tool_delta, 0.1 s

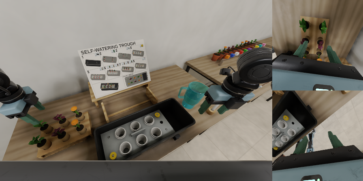R 303 342 219, 0 100 1, 100 0 0, 69. L -433 388 228, -2 100 0, -32 -1 95, 65. Base. Head 0 46. Camera 1414, 0 72 70, 100 0 0

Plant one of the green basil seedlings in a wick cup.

L535511506501499486497 B500500500
